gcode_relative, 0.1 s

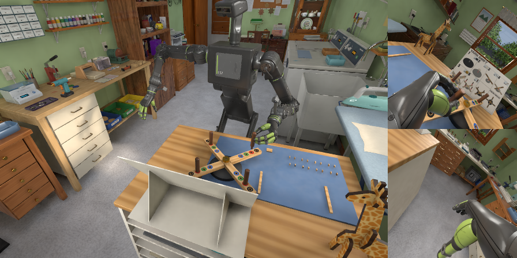R 395 -415 863, 0 0 -100, 100 0 0, 96, tips 15 -12 123, 21 106 124, 4 106 125, -13 107 122, -28 104 102. L 462 309 975, 73 -62 -27, -65 -76 0, 13, tips 15 -32 124, 24 -60 125, 6 -59 125, -10 -43 56, -22 -42 51. Base. Camera 1193 465 1503, -69 -46 -56, -54 84 -3

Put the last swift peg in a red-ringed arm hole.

T2 G91 G1 X0.0 Y0.0 Z0.0 A0.0 B0.0 C0.0 S0.2
